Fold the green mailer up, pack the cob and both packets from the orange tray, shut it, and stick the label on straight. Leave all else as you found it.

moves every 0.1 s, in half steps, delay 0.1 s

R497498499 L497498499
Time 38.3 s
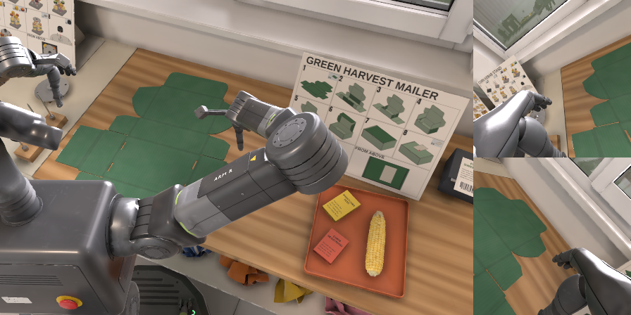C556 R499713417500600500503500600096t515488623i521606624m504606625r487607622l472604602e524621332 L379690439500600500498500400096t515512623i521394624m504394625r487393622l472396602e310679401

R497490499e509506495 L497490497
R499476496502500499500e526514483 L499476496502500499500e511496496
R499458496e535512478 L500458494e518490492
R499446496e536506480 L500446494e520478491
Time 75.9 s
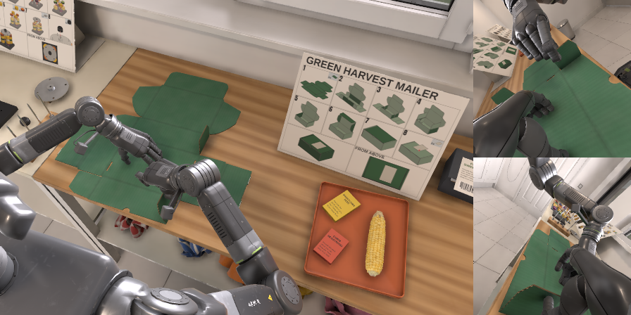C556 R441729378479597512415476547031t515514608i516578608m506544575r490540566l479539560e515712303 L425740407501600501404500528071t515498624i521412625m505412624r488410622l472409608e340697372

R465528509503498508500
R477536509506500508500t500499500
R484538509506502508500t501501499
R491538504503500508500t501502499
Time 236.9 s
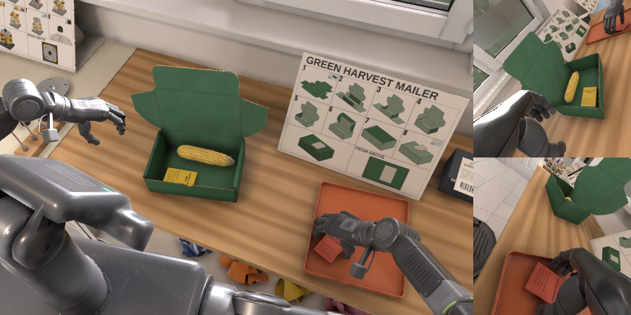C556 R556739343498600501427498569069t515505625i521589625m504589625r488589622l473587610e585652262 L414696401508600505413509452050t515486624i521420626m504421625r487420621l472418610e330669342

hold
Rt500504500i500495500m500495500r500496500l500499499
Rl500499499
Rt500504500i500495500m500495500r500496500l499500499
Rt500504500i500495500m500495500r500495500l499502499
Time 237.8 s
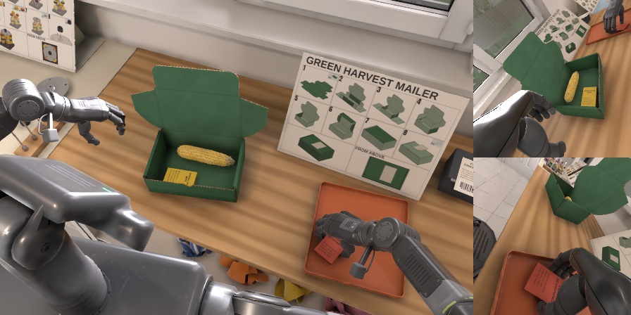C556 R556739343498600501427498569054t515510624i521579625m504579625r488580622l474583611e586652262 L414696401508600505413509452050t515486624i521420626m504421625r487420621l472418610e330669342

Rt500501500i500499500m500499500r500494500
Rt500509499i500497499m500499499
Rt500518498i500493499m500497499r500498499
Rt501523497i500491499m500496499r500497499l500499500
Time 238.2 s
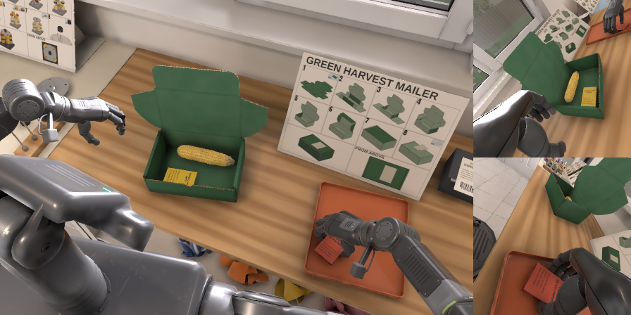C556 R556739343498600501427498569052t516510624i521577625m504577625r488576622l473590609e586652262 L414696401508600505413509452050t515486624i521420626m504421625r487420621l472418610e330669342

hold
Rt500522497i499489499m500494499r500497499
Ri499488498l500498501
hold
hold
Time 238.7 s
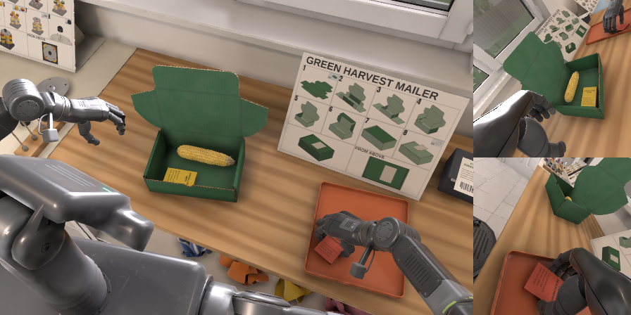C556 R556739343498600501427498569050t516512624i521577625m504577625r487577621l473589609e586652262 L414696401508600505413509452050t515486624i521420626m504421625r487420621l472418610e330669342

R500476500l500501500
R500448500
R502418499
R497402499
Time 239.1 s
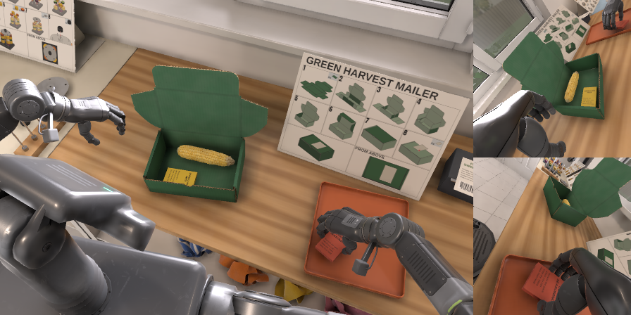C556 R556734343498600502427498569050t516512624i521577625m503577625r487576621l473588610e586649262 L414696401508600505413509452050t515486624i521420626m504421625r487420621l472418610e330669342

R490394507501504502500
R478402519502510504500
R455426538505522504500
R434450554507530505500
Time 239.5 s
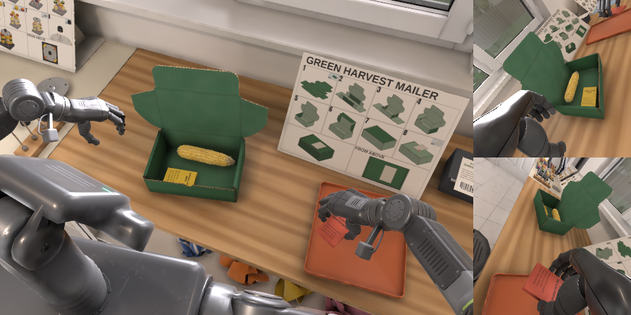C556 R553712346497600503431496572050t516512624i521577625m503577625r487576621l473588610e584637258 L414696401508600505413509452050t515486624i521420626m504421625r487420621l472418610e330669342

R420468563508534507500
R418476567508538507500
R419482564508540507500e499634553
R416484563510540506500e483642575
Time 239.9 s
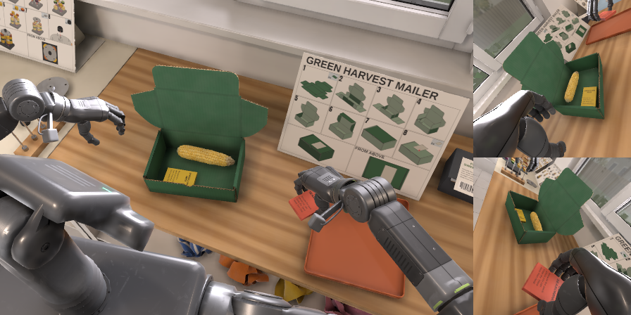C556 R539706357495600508448490585050t516512624i521577625m503577625r487576621l473588610e586651263 L414696401508600505413509452050t515486624i521420626m504421625r487420621l472418610e330669342

R411488562512538505500
R409492558509536504500t499522497m501494499r501498500
R403496557508534502500
R400500554507532501500
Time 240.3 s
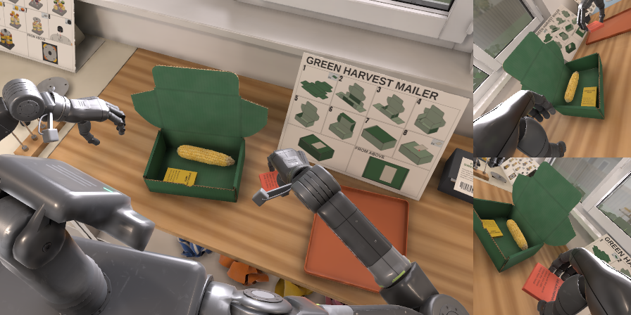C556 R519704373495598518477482596050t515512624i521577625m504577625r488577621l473588610e580680282 L414696401508600505413509452050t515486624i521420626m504421625r487420621l472418610e330669342

R399506550507530501500
R399510548507530501500
R397516544506528499500
R397522540506526499500
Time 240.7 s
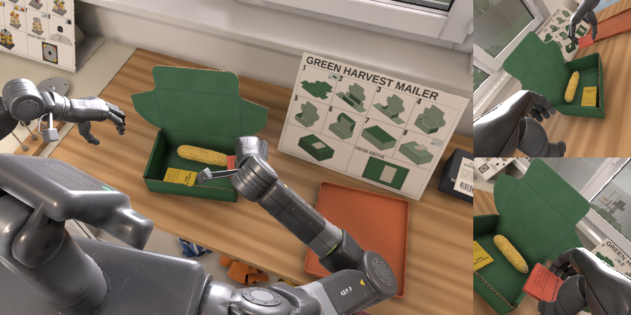C556 R498705384498597523499477597050t515512624i521577625m504577625r488577622l473588610e560699307 L414696402508600505413509452050t515486624i521420626m504421625r487420621l472418610e330669342

R403528534505524497500
R418528528504520498500
R451516515502512499500
R486504503
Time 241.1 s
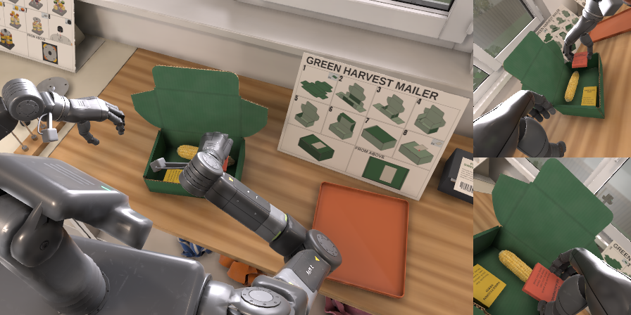C556 R479711392504597525515474596050t515512624i521577625m504577625r488577622l473588610e537706322 L413696402508600505413509452050t515486624i521420626m504421625r487420621l472418610e330669342

hold
hold
hold
hold
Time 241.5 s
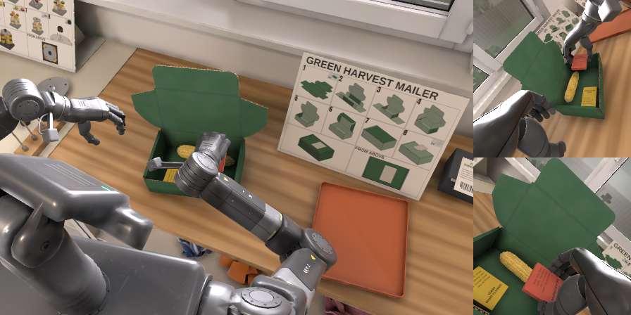C556 R479711392504597526515474595050t515512624i521577625m504577625r488577622l473588610e535707323 L414696402508600505413509452050t515486624i521420626m504421625r487420621l472418610e330669343

R501500497t501522497r499497500
R503500496
hold
hold
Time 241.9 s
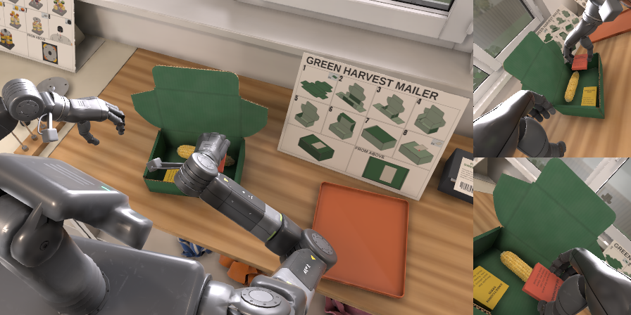C556 R479712392504597526515474595050t515512624i521577625m504577625r487577622l473588610e535707323 L413696402508600505413509452050t515486624i521420626m504421625r487420621l472418610e330669342

hold
R501516502488500502500e498494505
R500538504475500504500
R501558506468502504500
R503570505468502504500
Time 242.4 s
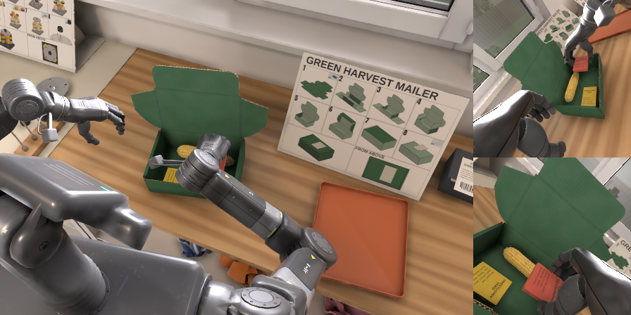C556 R478715392502599517515483597050t515512624i521577625m504577625r487577622l473588610e535706323 L413696402508600505413509452050t515486624i521420626m504421625r487420621l472418610e330669342

R503572501472500504500
R502568499480500504500
R503556496
R503544496496500502500
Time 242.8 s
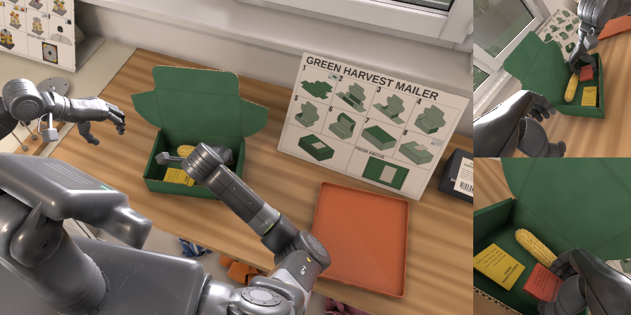C556 R478729392500600498516502599050t515512624i521577625m504577625r487577622l473588610e532709322 L413696402508600505413509452050t515486624i521420626m504421625r487420621l472418610e330669342

R503534496
R503526496
R502512499
hold
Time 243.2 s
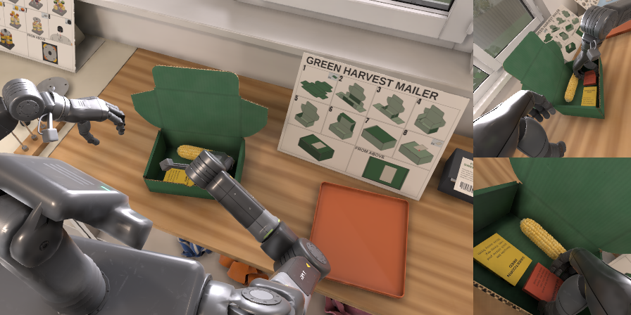C556 R479739392499600495516505599050t515512624i521577625m504577625r487577622l473588610e532711319 L413696402508600505413509452050t515486624i521420626m504421625r487420621l472418610e330669342

hold
hold
Rt502522497m499494499r501497499
hold
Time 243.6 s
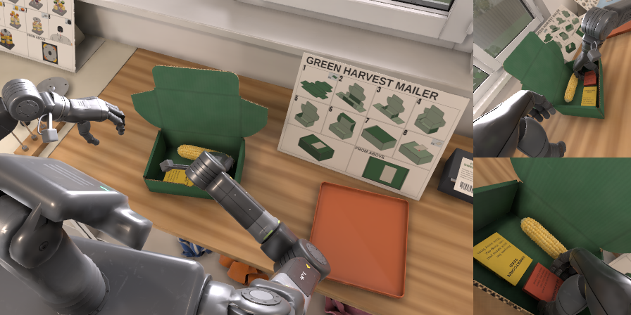C556 R479739392499600495516505599050t515512624i521577625m504577625r487577622l473588610e532711319 L413696402508600505413509452050t515486624i521420626m504421625r487420621l472418610e330669342

Rt501511499i500495499m500497499r500499500 L520484496501492497500
Rt499500500i500499500m501500500r499500500l499500500 L557460492505478493500
R504506498t499499500i500501500m501501500r499501500l500501500 L583442489509468491500
R504512498t499499500i500502500m501502500r500502500l500502499e504498500 L589436488509466491500
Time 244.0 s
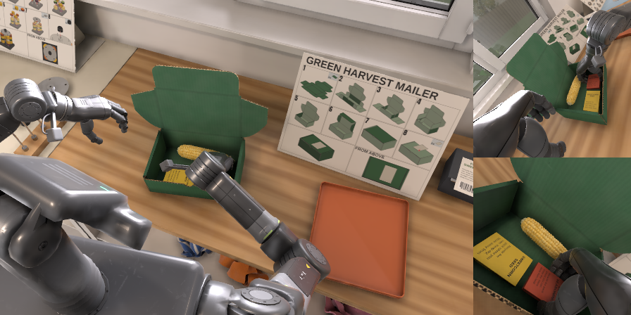C556 R479739392499600495516505599051t515511624i521577625m504577625r487577622l472588610e532711319 L418693401510599506417512446050t515486624i521420626m504421625r487420621l472418610e331670345

R501516497t500499500i500503500m500503500r500503500l500504499 L585436493509464491500
Rt500498500i500504501m500504501r500504500l500504499 L580438498510464490500
Rt500495500i500511501m500511501r500509500l500506498 L576442502510464490500
Rt500496500i500512501m500513501 L569444510510464493500
